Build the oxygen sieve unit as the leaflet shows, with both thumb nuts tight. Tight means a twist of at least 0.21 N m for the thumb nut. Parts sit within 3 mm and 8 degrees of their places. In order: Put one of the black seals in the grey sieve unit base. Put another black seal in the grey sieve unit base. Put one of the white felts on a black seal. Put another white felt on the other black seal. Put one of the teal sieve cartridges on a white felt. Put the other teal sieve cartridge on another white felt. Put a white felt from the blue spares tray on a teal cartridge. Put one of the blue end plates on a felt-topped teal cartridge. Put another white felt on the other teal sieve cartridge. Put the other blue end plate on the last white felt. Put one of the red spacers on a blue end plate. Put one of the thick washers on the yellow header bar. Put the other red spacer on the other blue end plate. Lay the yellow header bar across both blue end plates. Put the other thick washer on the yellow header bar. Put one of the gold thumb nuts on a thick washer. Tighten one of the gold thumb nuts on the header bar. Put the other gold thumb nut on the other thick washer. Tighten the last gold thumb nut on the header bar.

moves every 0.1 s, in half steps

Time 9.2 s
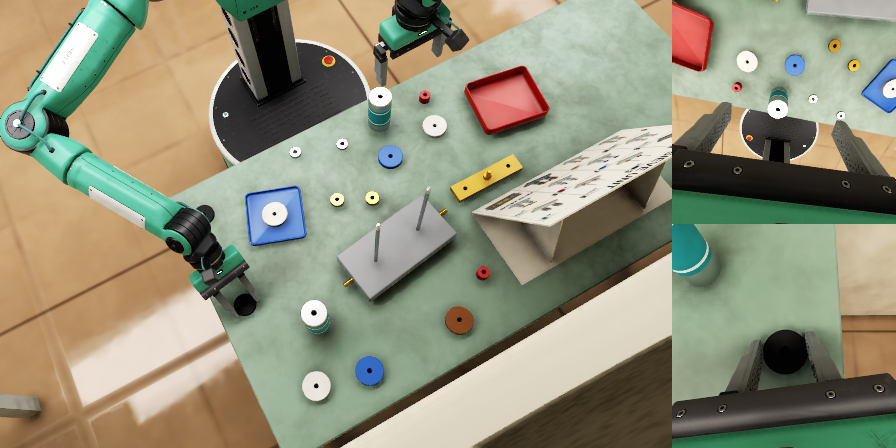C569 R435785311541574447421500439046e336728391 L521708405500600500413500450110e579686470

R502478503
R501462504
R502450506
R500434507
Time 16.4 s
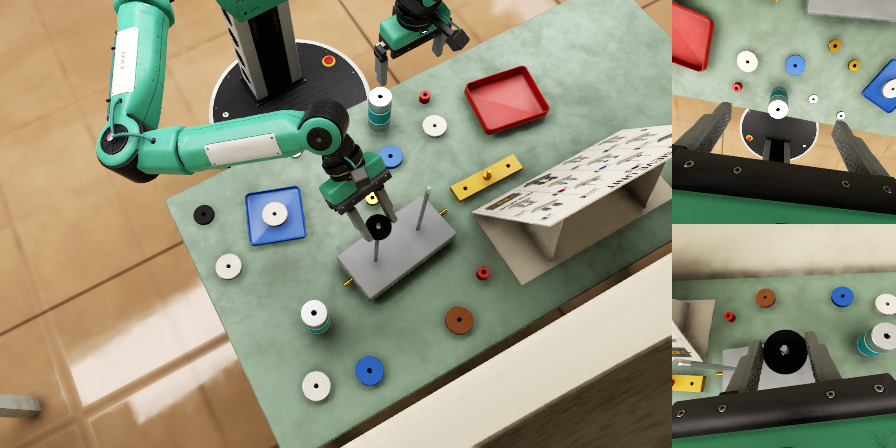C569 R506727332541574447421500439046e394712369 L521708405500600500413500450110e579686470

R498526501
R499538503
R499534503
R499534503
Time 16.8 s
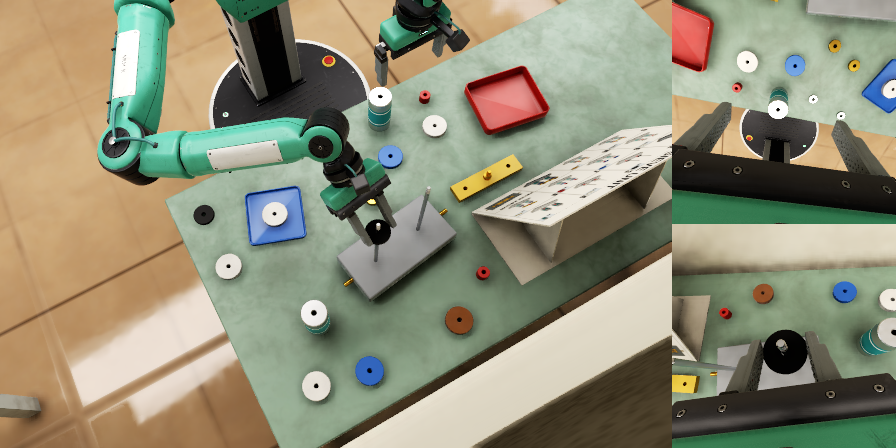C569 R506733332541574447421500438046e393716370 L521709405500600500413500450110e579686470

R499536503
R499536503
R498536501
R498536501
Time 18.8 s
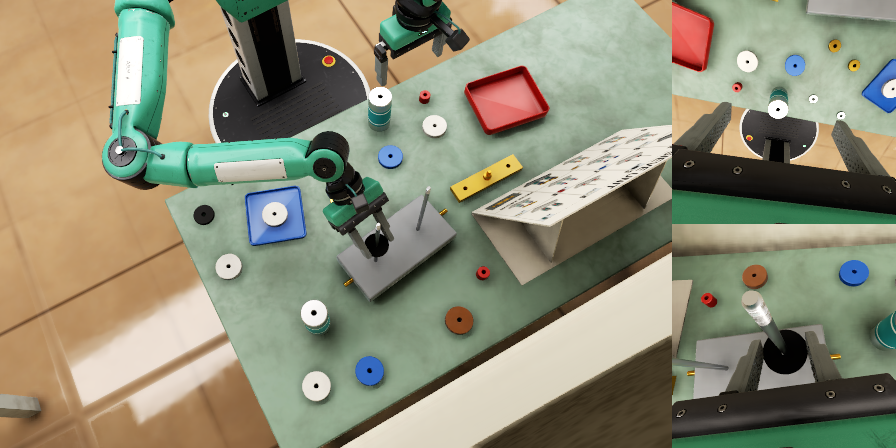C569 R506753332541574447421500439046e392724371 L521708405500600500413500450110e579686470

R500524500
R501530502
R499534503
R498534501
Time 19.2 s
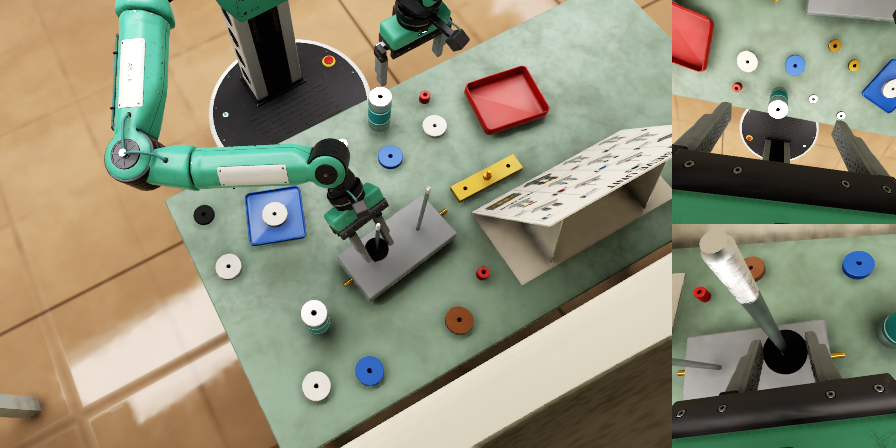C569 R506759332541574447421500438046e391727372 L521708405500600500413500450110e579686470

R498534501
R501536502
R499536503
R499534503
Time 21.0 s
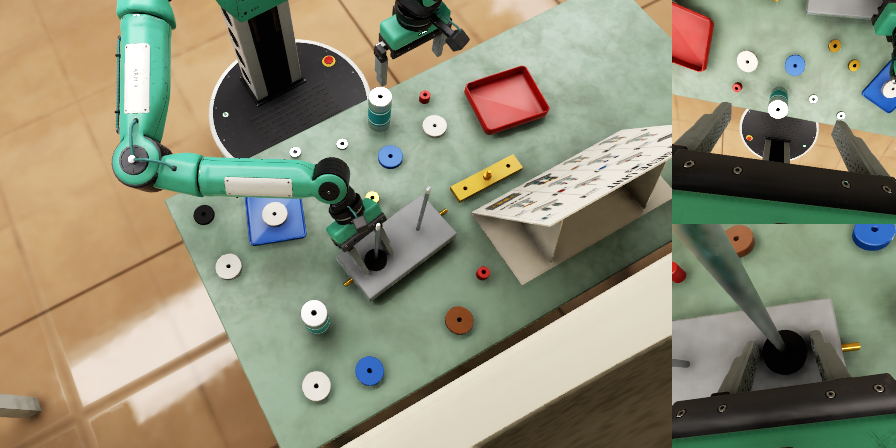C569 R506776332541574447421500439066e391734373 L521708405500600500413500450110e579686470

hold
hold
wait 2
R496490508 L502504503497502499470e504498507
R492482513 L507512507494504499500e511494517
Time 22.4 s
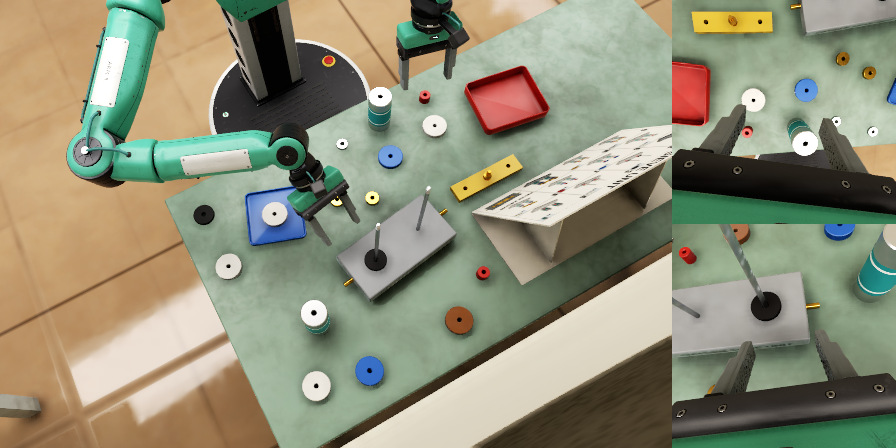C569 R488763344542574447422500437066e372729375 L532729411503596474404496473080e593692491

R422506524501496502500 L530560519477520494500
R420504525501494502500 L531558520477522494500
R419502526500494500500 L531558520477522494500
R414502527500496500500 L530560519477520494500
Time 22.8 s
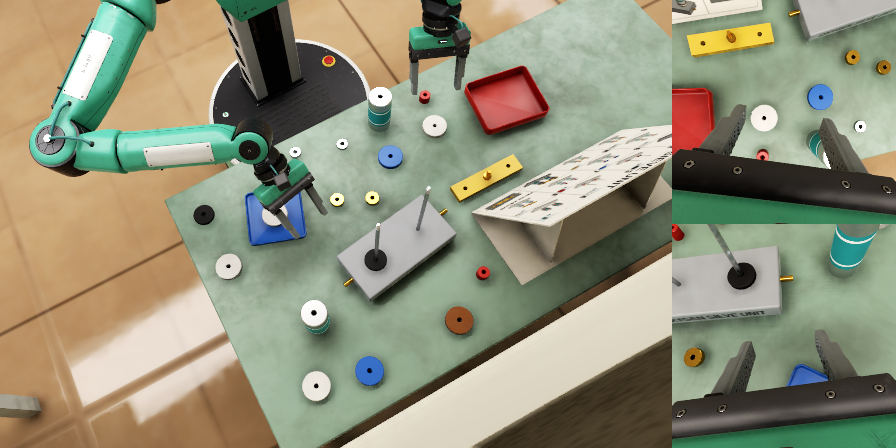C569 R471764350544574449425499434066e354727380 L538741414502591458401497489080e599702506

R414504527500496500500 L527564518478520496500
R416504523500496500500 L523564516479520495500
R417502520500494500500 L516568513481518496500
R415502521 L508574509483516500500e501536548
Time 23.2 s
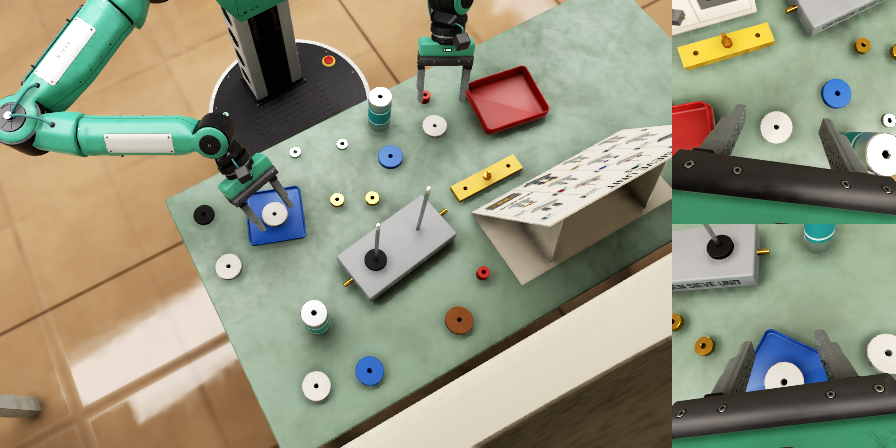C569 R451765355546574451427499431066e335722390 L543758418497582443400500505080e602712521

R416500523500496500500 L501576504486512500500
R419500526501494502500 L498574501488510501500
R419500526501494502500 L497568499489510502500
R418500524500496500500 L498556501491508501500
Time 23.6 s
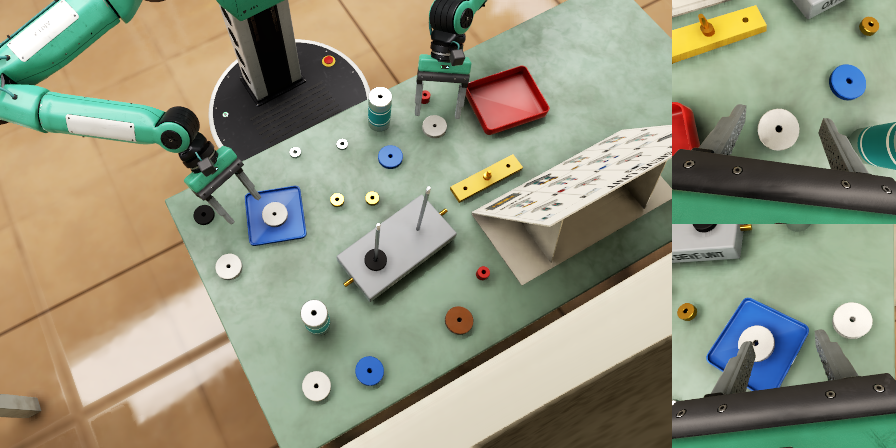C569 R436765359547574452430499429066e319714403 L543772417492578437401500512080e601719527

R415508521500496500500 L498544501493506500500
R416518518500496500500 L500534500493506500500
R422528514500496500500 L499524498
R430530511500496500500 L499514498498502501500
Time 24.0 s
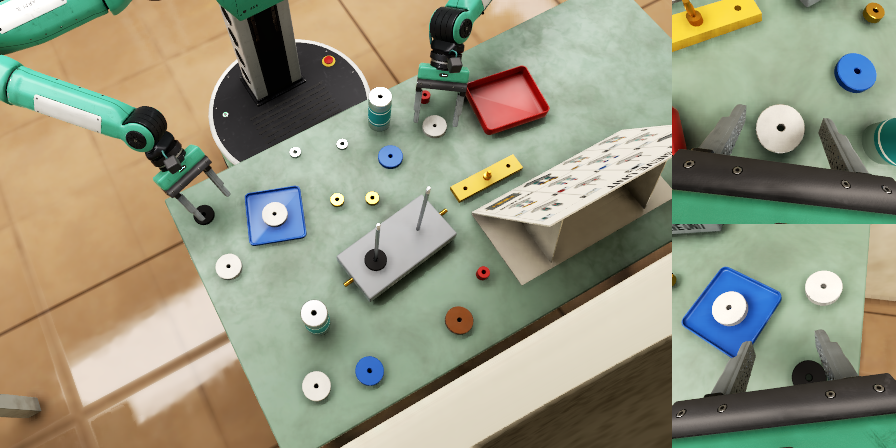C569 R417770364549574454432499427066e307704419 L543780417489575434401500517080e601723529

R445534508500496500500 L500506500
R461534507
R477534506501498502500
R488530503
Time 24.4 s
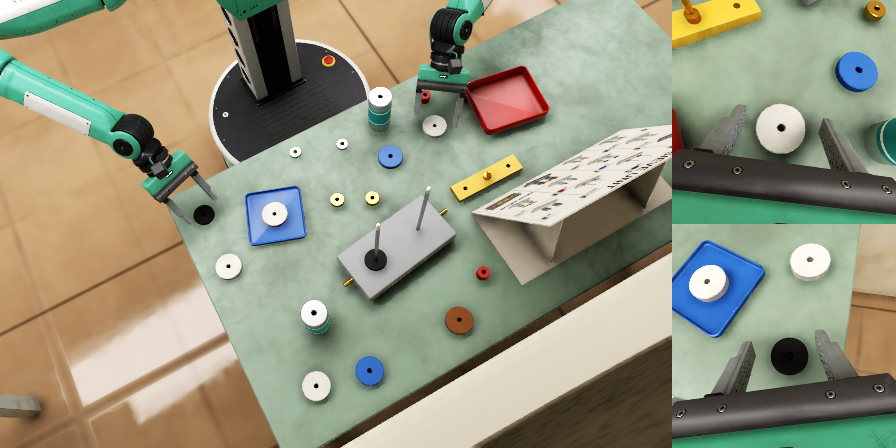C569 R409777365550574455434499425066e304699425 L543780417488575434401500517080e601724529

R495522503
R497514502
R499506503
hold
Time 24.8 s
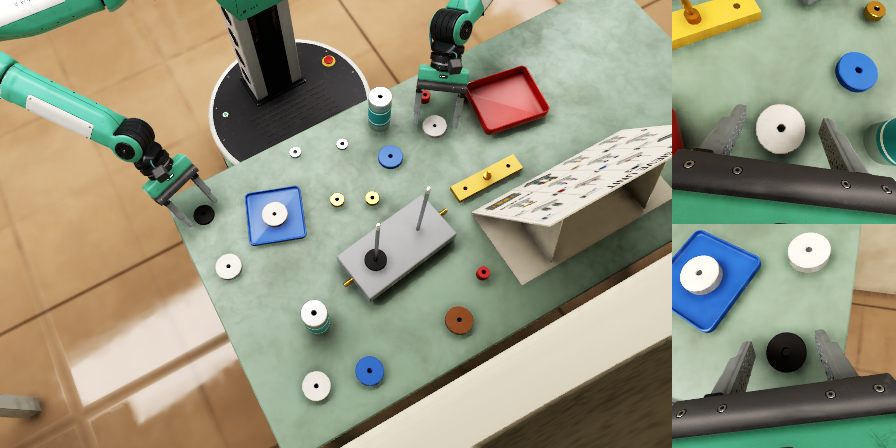C569 R409780365550574455433499425066e305700424 L543780417489575434401500517080e601724529

R501498502
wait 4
L499496503
hold
L499498503
hold
hold
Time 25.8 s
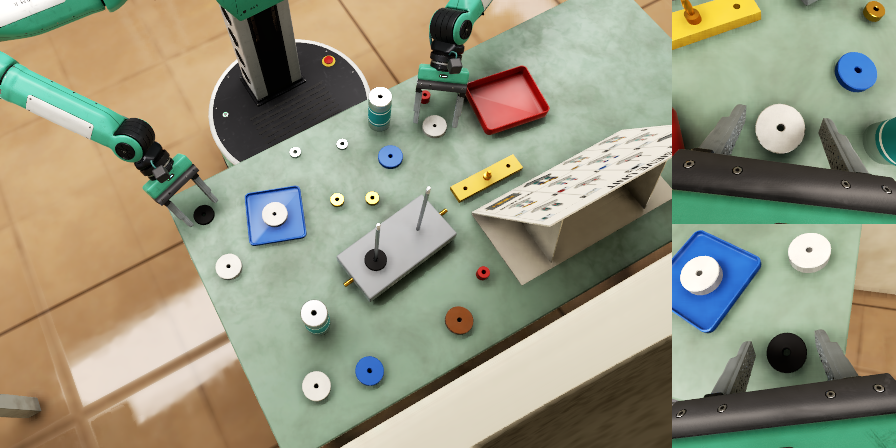C569 R409780365549574455433499425066e305700424 L543780417489575434401500517080e601724529

R499500503
R499504503
R501510502501500497500
R501514502
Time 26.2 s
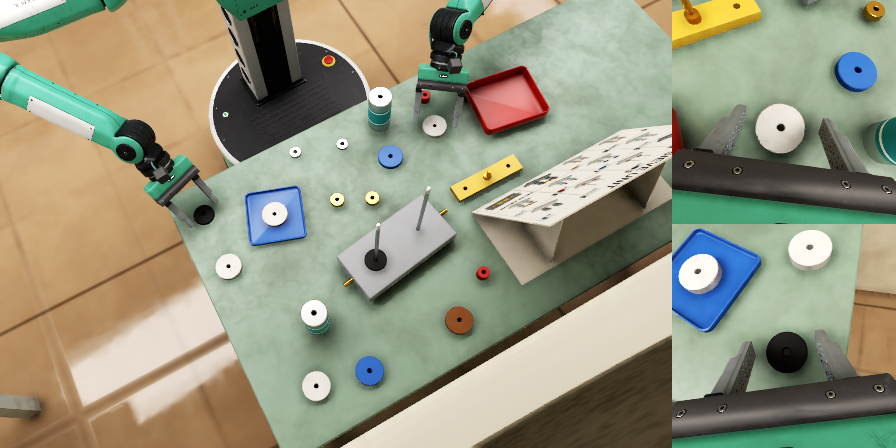C569 R409782365550574455433500425066e305700424 L543780417489575434401500517080e601724529

R501514502
R500510500
R500506500
R500504500
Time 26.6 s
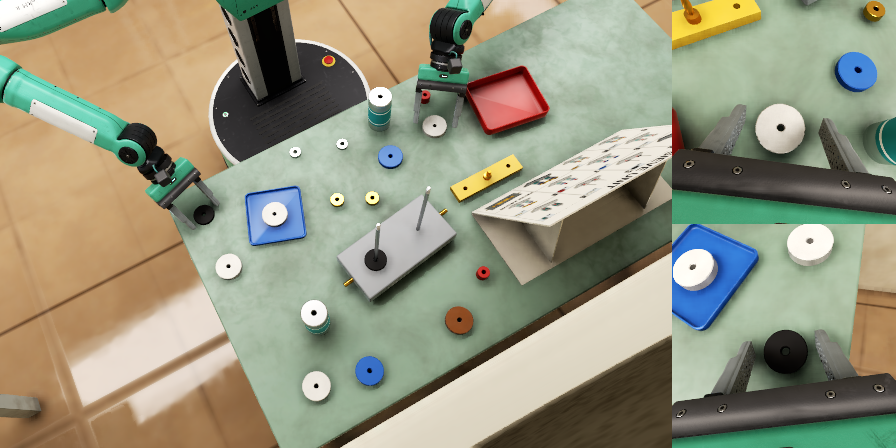C569 R409784364550574455433500425066e305701423 L543780417489575434401500517080e601724529

hold
hold
hold
R499498503500500500460
R499498503500500500460
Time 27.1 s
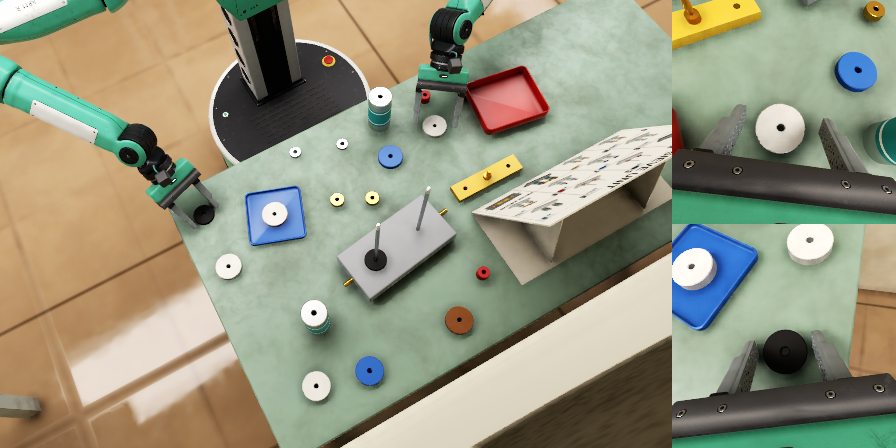C569 R409785364550574456433500425048e306702422 L543780417489575434401500517080e601724529

R499498503500500500460
R500498500500500500490
R500498500500500500490
R499498503498500501490
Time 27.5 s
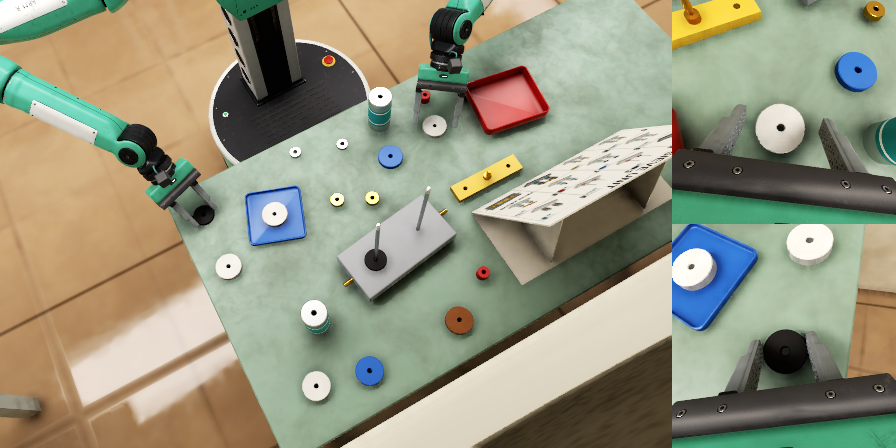C569 R409785364550574456434501425047e306702422 L543780417489575434401500517080e601724529

R499498503
R499498503500500500500
hold
hold
hold
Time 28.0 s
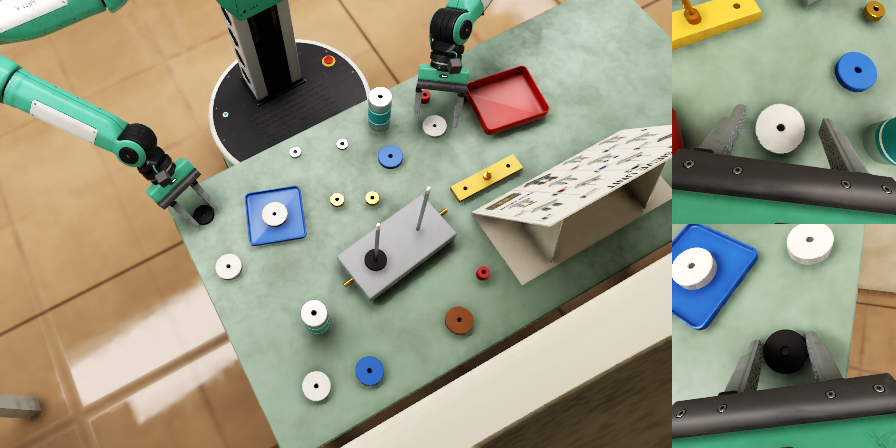C569 R409785364550574456433500425047e306702422 L543780417489575434401500517080e601724529

R501488502
R501476502e496502508
R502460503
R502446503
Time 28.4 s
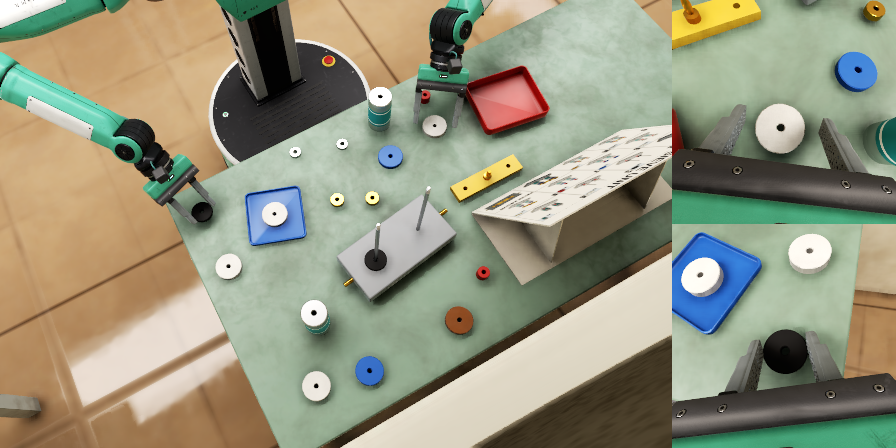C569 R409779365550574455433500425047e305701424 L543780417488575434401500517080e601724529

R506432501
R511422498
R519420499
R529426500
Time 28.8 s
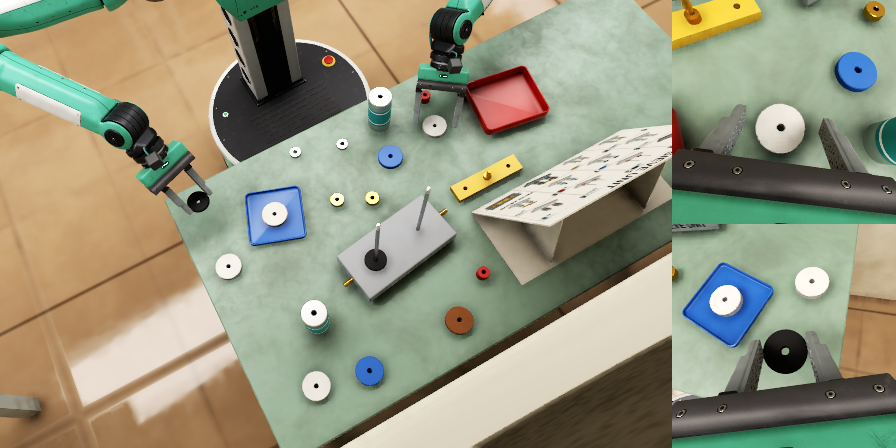C569 R412763364550574456433500425047e303698427 L543780417489575434401500517080e601724529

R543436500500502500500
R556446501
R568454500499502498500
R578458501499504498500
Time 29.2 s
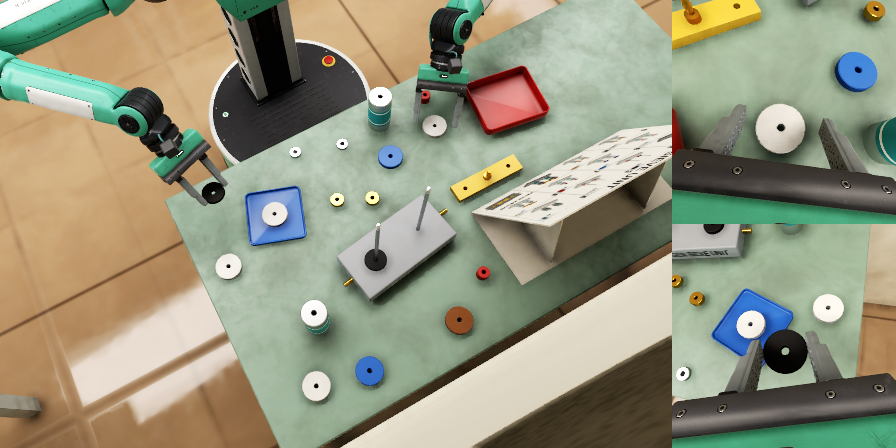C569 R423753364550574455433501426047e308704419 L543780417489575434401500517080e601724529

R582458503
R582458503498502501500
R582460500498502501500e577532414
R584462499500504500500
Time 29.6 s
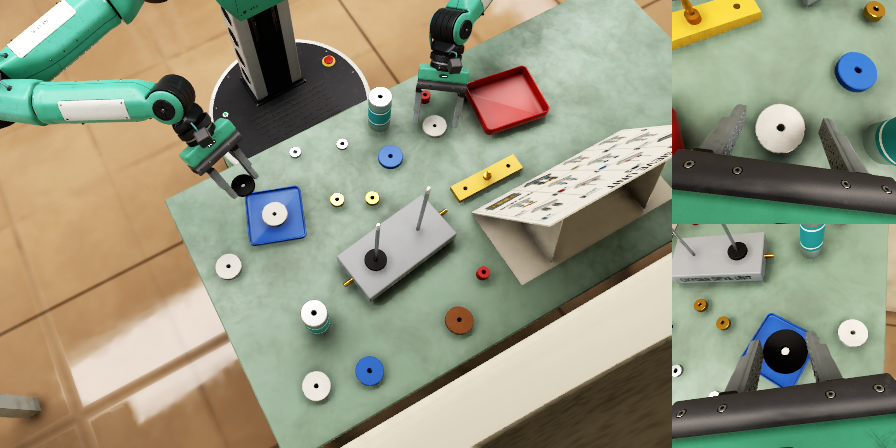C569 R442744363548574454431500428047e321712401 L543780417489575434401500517080e601724529

R582460500
R580458501500502500500
R579456499497504499500
R581454498
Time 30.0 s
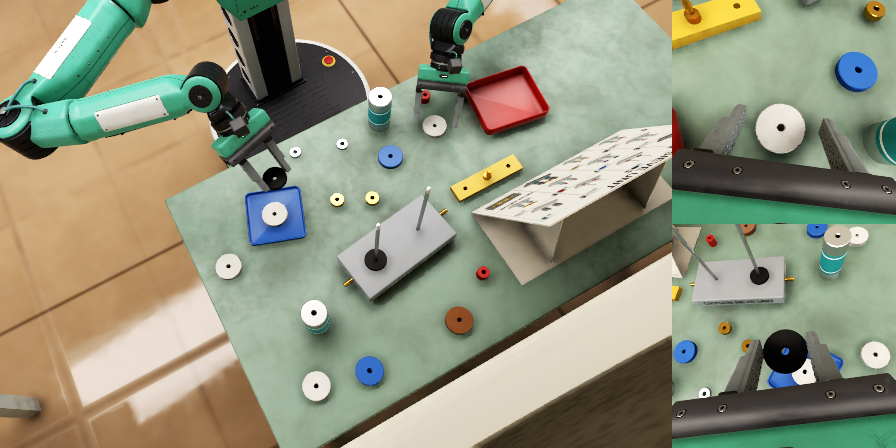C569 R459736363547574452429500430047e341716385 L543780417489575434401500517080e601724529

R582456500500504500500e600494444
R582460500
R582464500500502500500
R583466502499502498500
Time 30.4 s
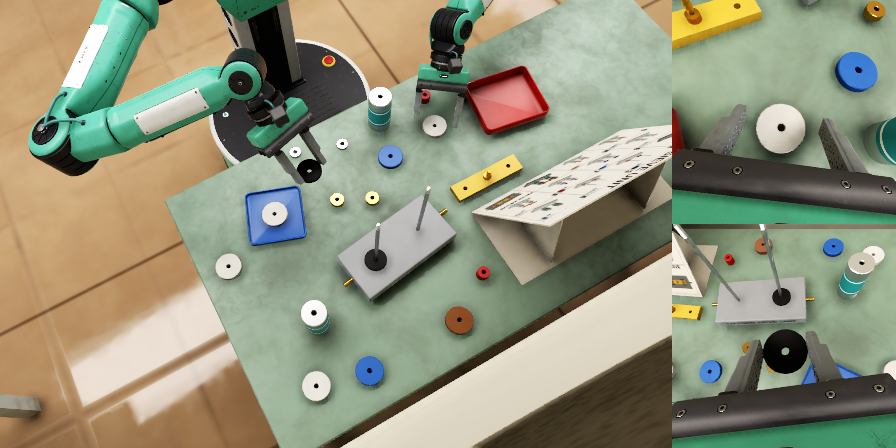C569 R477728362546574452428500431047e362714375 L543780417489575434401500517080e601724529

R580464501499504498500
R578460498
R577458496
R578460493500502500500
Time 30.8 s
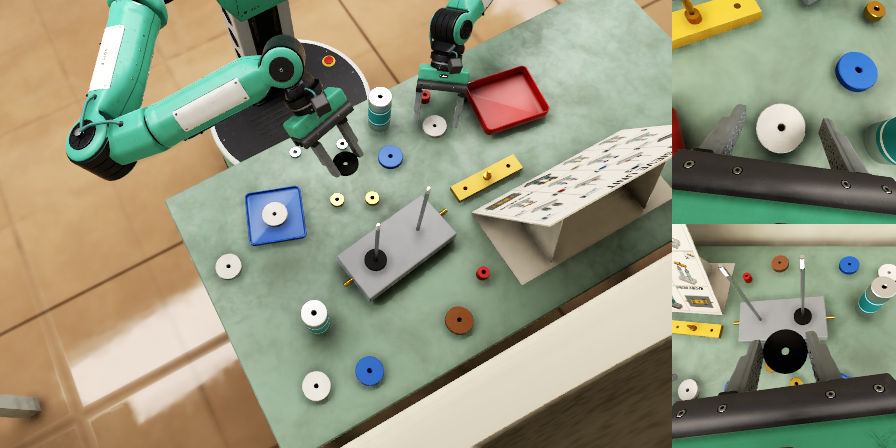C569 R492721362545574451426500432047e381711370 L543780417489575434401500517080e601724529

R578464491497504499500
R578468486497504499500
R579478481
R580488475
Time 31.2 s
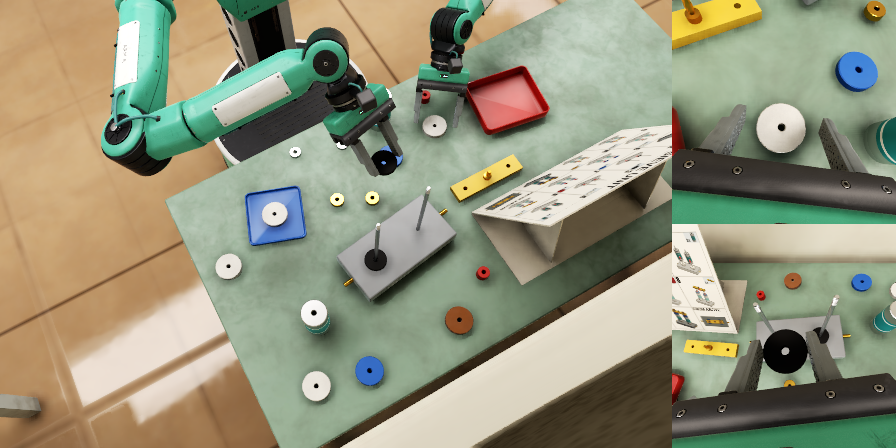C569 R509715358544574449425499434047e399706369 L543780417488575434401500517080e601724529

R576498470499502498500
R571502469
R560506471
R546510476
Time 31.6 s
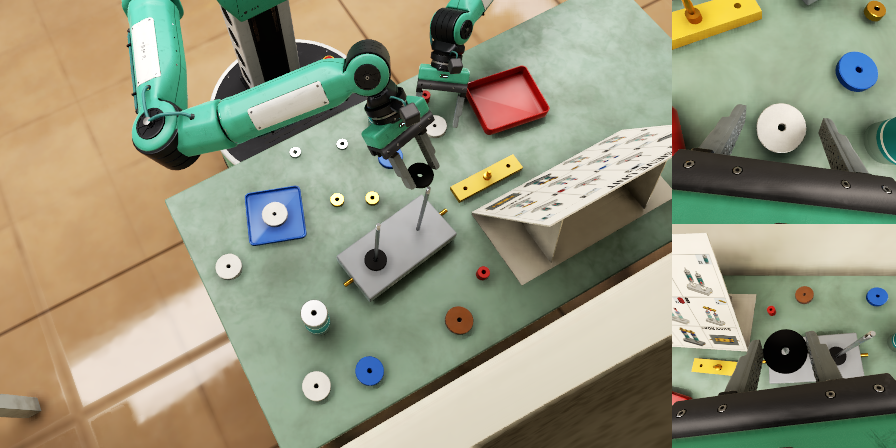C569 R525716352543574449424499435047e413704371 L543780417488575434401500517080e601724529

R529514485
R513518494
R504516499
R500512500
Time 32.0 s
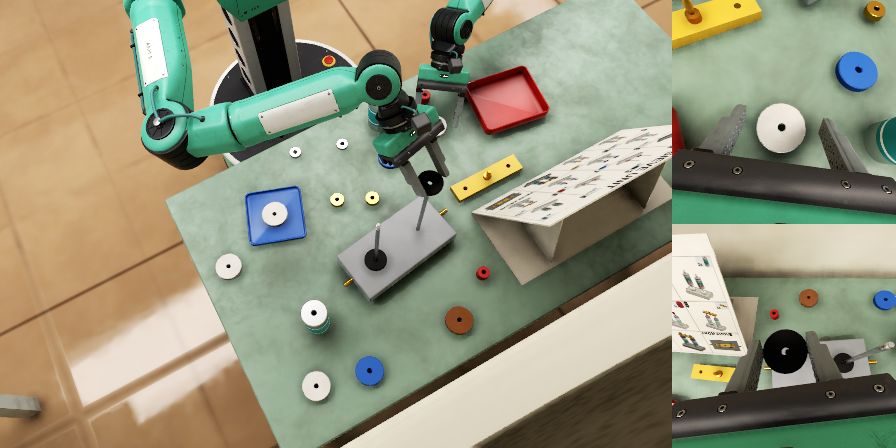C569 R530719350544574449424499435047e417706372 L543780417488575434401500517080e601724529

R498506501
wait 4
R497498499
R494498499
hold
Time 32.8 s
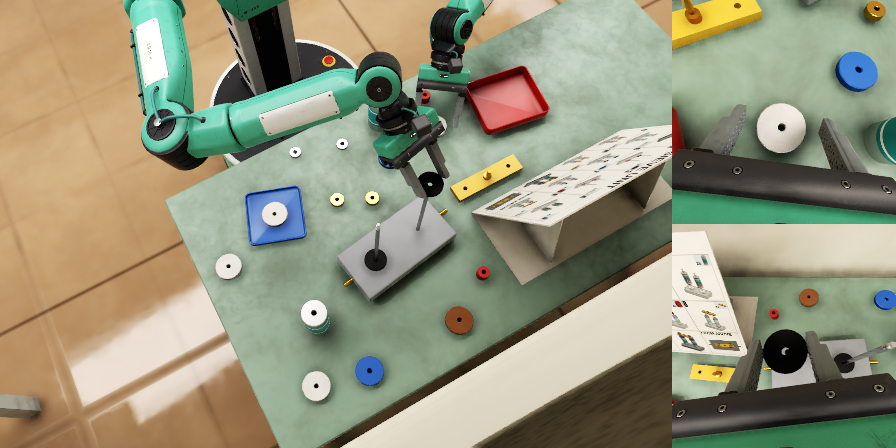C569 R530720350544574449424499435047e416706372 L543780417488575434401499517080e601724529

R496498501502502499500
R498498501
R498498501500500500500
R498498501
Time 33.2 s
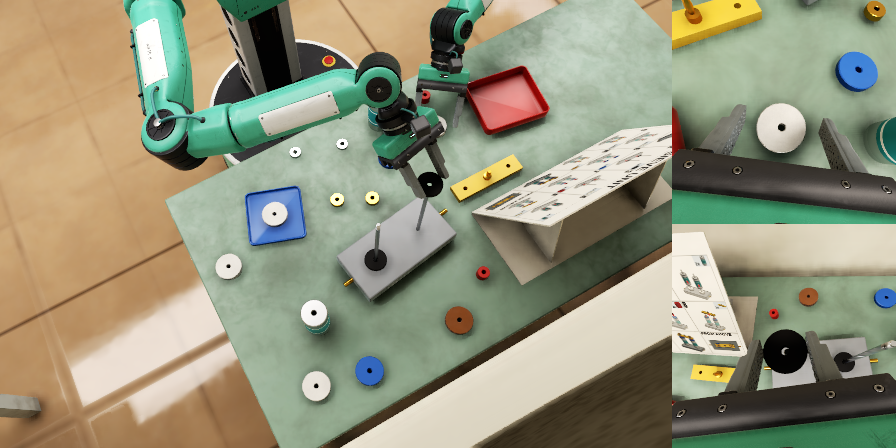C569 R530720349544574449424500435047e417706372 L543780417488575434401499517080e601724529

R498500501
R498502501
R497504499
R497504499
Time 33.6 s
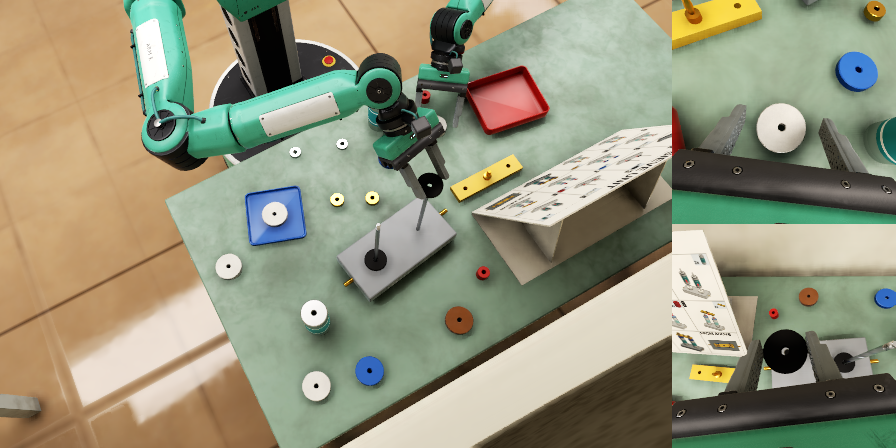C569 R530721349544574449424500435047e417706372 L543780417488575434401499517080e601724529

R498504501
R499504503
R499504503
R498504501
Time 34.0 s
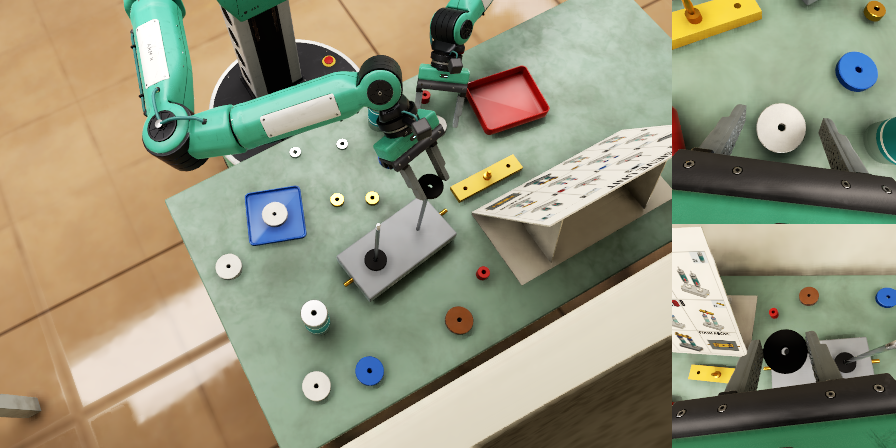C569 R530722349544574449424500435047e417707372 L543780417488575434401500517080e601724529

R497504499
R497508499
R498498501
hold
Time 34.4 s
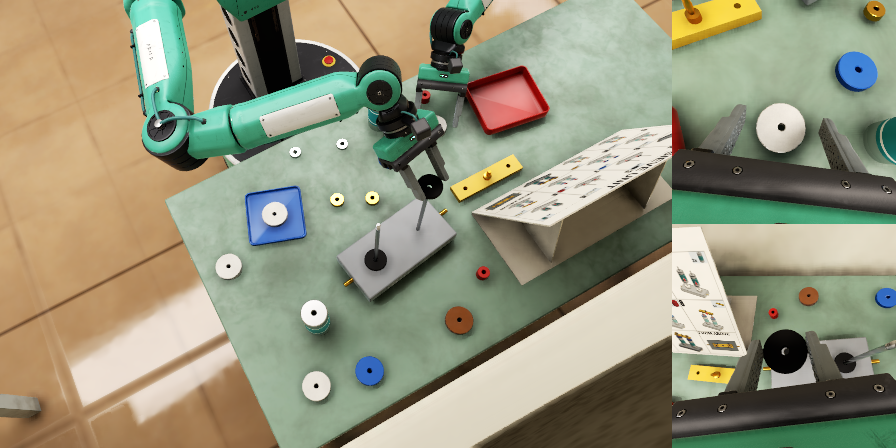C569 R530722349544574448424500435047e416707372 L543780417488574434401500517080e601724529

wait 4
R497498499
hold
R496500501
R496502501
R496504501
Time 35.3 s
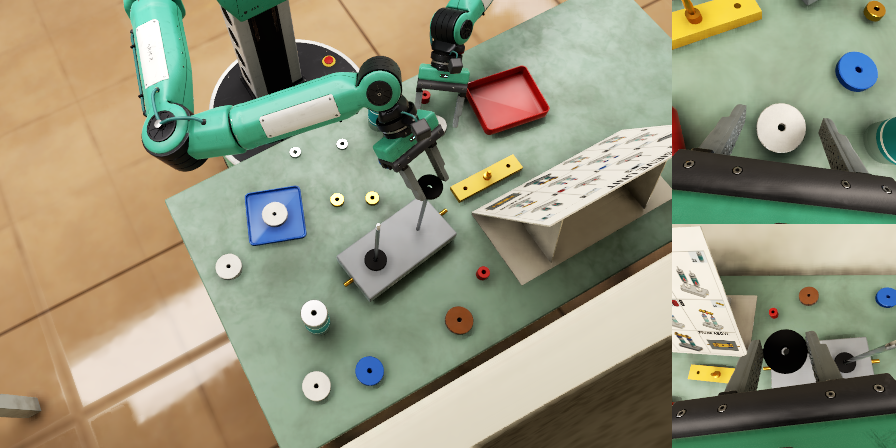C569 R530722349544574449424500435047e416707372 L543780417488574434401500517080e601724529

R496506501
R497504499
R498502501
R498502501
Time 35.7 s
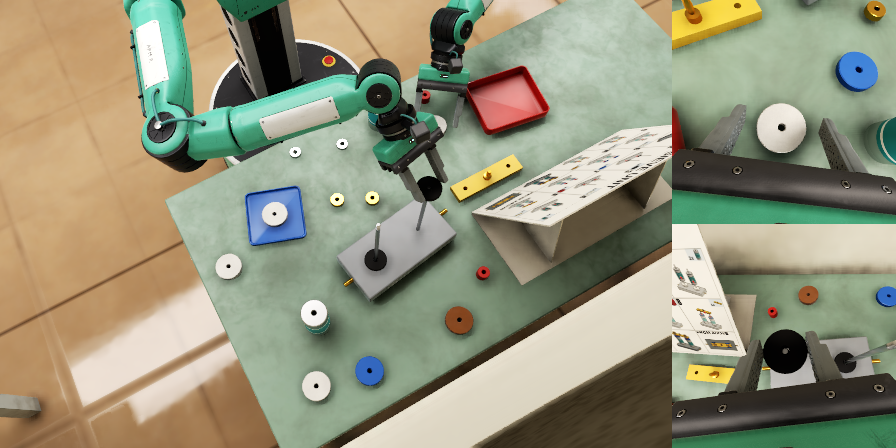C569 R530724349544574449424500435047e416708372 L543780417488575434401499517080e601724529

R498502501
R498502501
R497504499
R497504499
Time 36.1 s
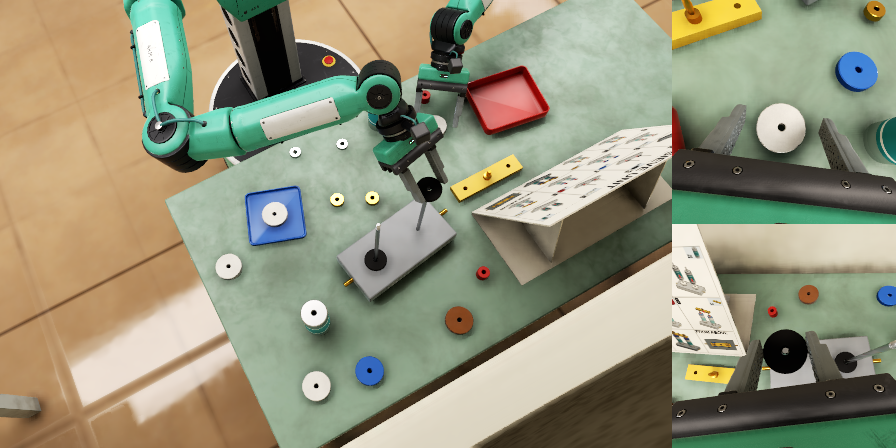C569 R530725349543574449424500435047e416708372 L543780417488575434401500517080e601724529

R497504499
R498502501
hold
hold
hold
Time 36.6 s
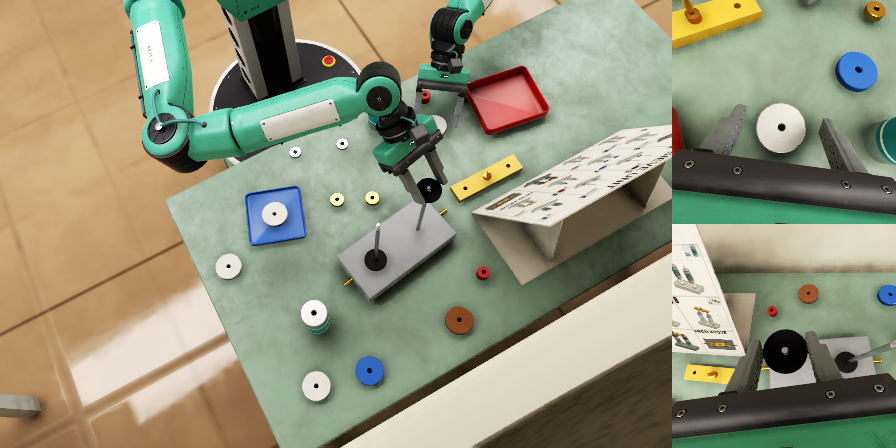C569 R530726349543574449424500435047e416709372 L543780417488575434401500517080e601724529

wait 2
R498500501
R498504501
R498512501
R497520499
R497526499
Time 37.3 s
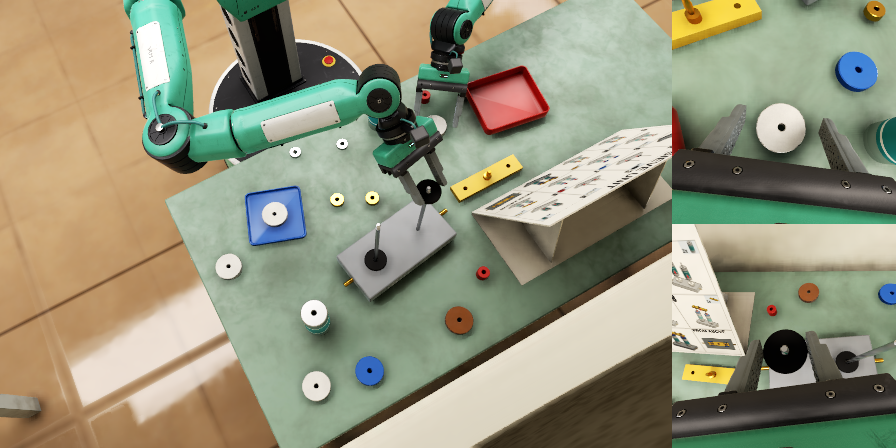C569 R530727349543574449424500435047e416710372 L543780417488575434401500517080e601724529

R497540499
R499546498
R498544501
R498546501
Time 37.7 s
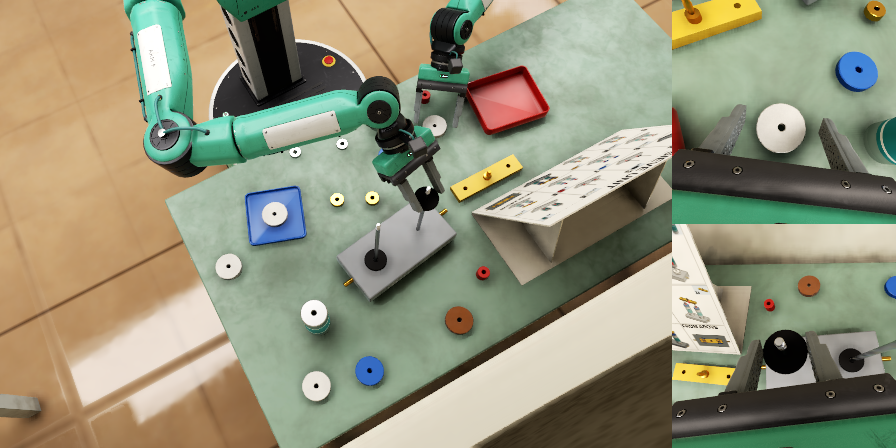C569 R530737349543574449424500435047e415714372 L543780417488575434401499517080e601724529

R498548501
R497550499
R497548499
R497546502
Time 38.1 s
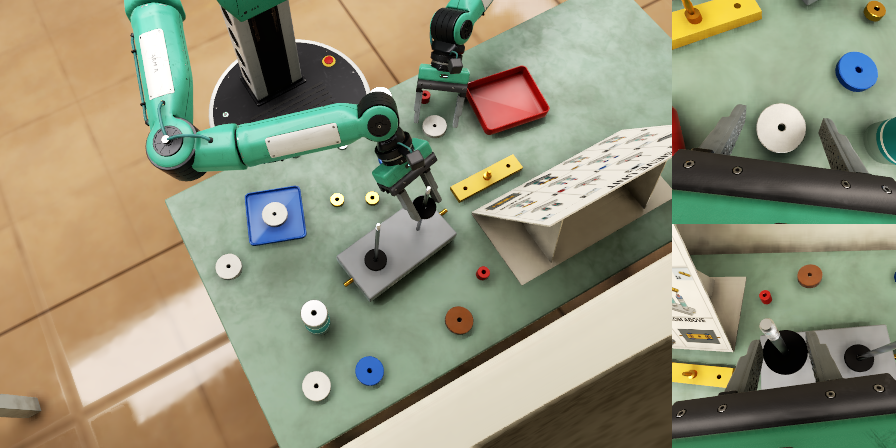C569 R530747349544574449424500435047e414719372 L543780417488575434401499517080e601724529

R497548502
R498546501
R497546499
R498548501
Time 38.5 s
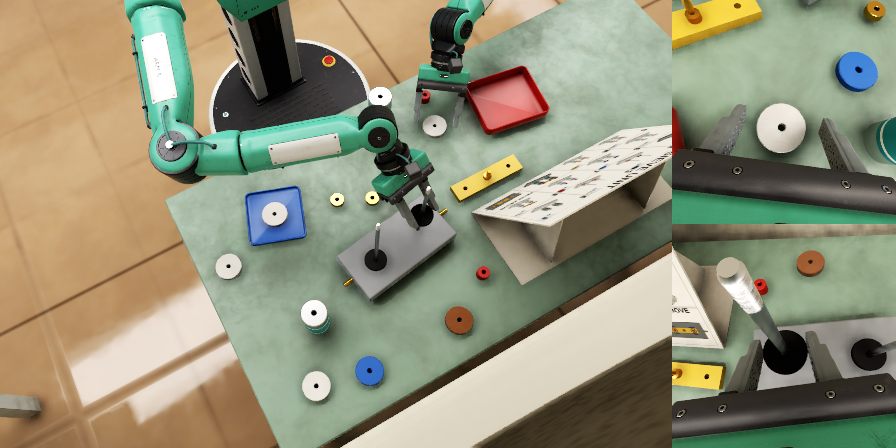C569 R530758349543574449424500435047e413724373 L543780417488575434401499517080e601724529

R498548501
R498546501
R498540501
R496538501
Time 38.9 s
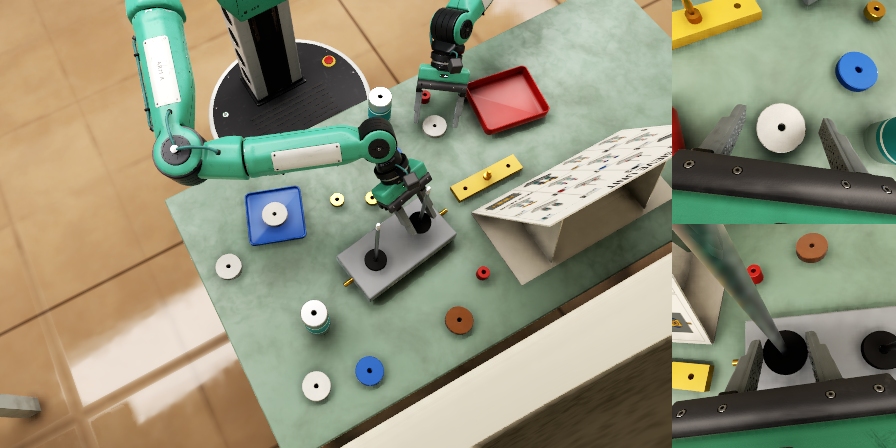C569 R530768349543574449424500435046e413729374 L543780417488575434401500517080e601724529

R496532501
R497526499
R498520501
R498514501
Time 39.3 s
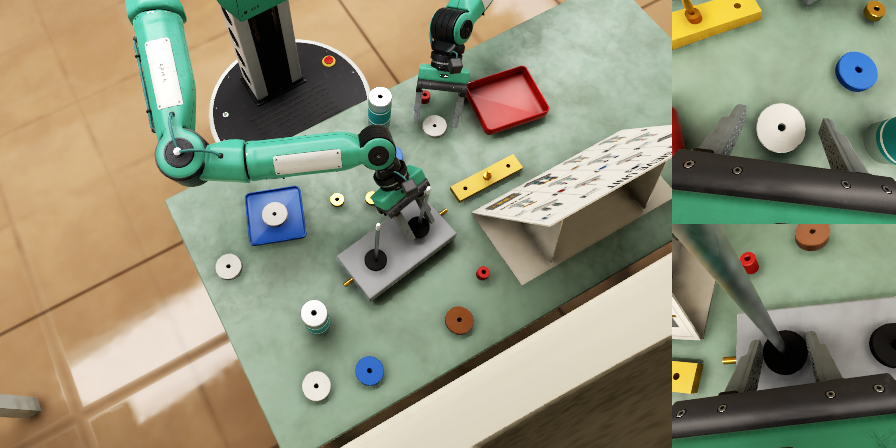C569 R530774349544574449424500435046e412732375 L543780417488575434401500517080e601724529

R498508501
R498504501
hold
hold
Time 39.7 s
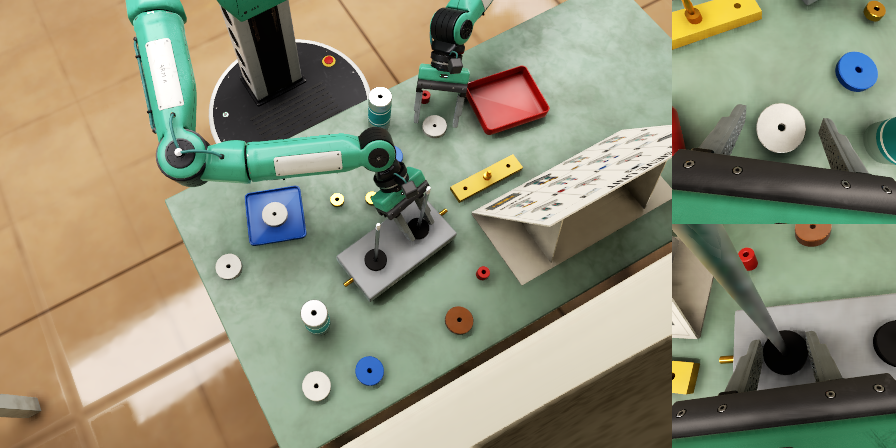C569 R530776349544574449424500435046e413733375 L543780417488575434401499517080e601724529

hold
hold
hold
R497498502500500500519
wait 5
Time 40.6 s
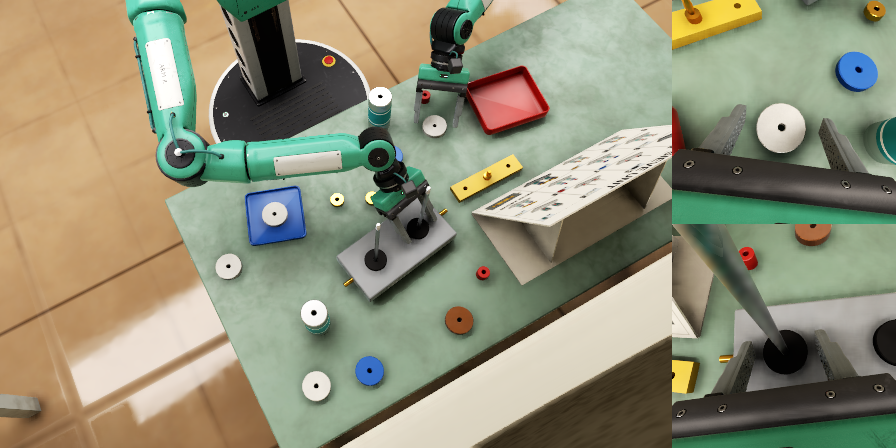C569 R530776349543574449424500435065e412733375 L543780417488575434401499517080e601724529

R495492503500500500514 L498500501
R491482511 L498502501
R483470518 L498506501
R475462527 L497510499
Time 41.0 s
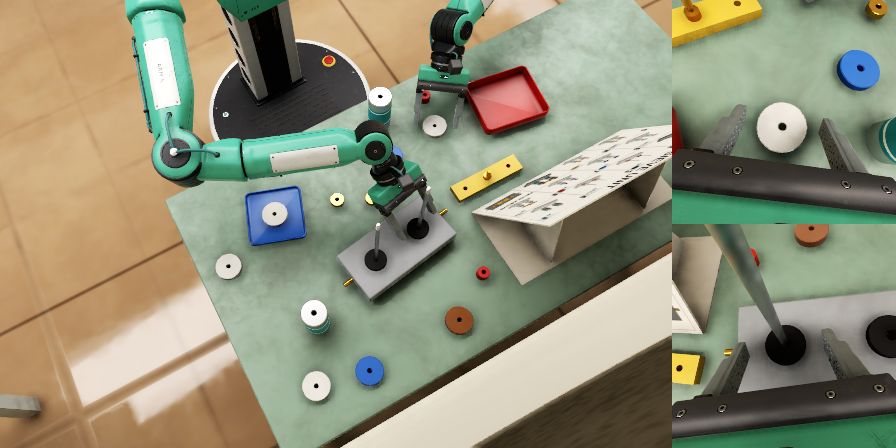C569 R527772352543574449424500435079e411731374 L543781417488575434401500517080e601724529

R464454532 L499512498
R453450530 L499510498
R441458520 L498508501499500498500
R432472507 L497506502
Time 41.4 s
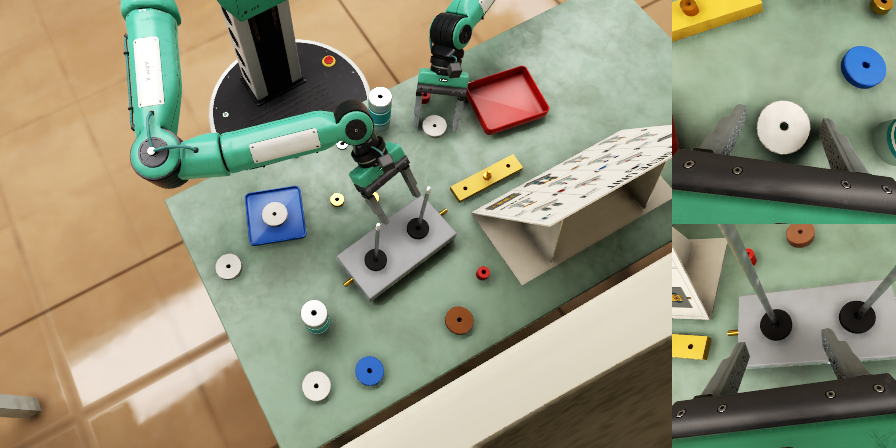C569 R517763357544574449424500435079e403727372 L543784417489574434401500517080e600726529

R422490492 L497504502
R413500479
R406504475
R403504474
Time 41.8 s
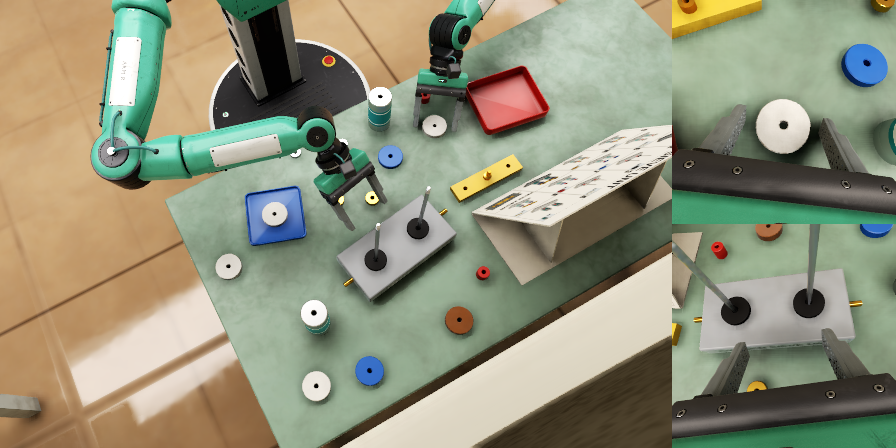C569 R499763353544574449424500435079e385726372 L543784417489574434401500517080e600726529

R407504476 L498498501
R409504477
R411506478
R409508480
